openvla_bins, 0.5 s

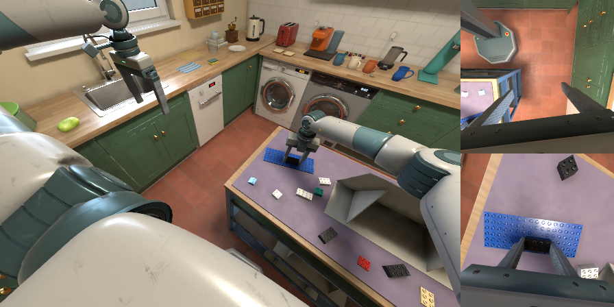R 320 38 791, 0 63 78, 94 27 -22, 63. L -288 -180 565, 0 63 77, -86 -39 32, 128. Base. Camera 1530, 0 -63 -78

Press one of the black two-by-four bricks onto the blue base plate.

127 127 127 128 127 127 145 128 128 128 128 128 128 255 128 128 128
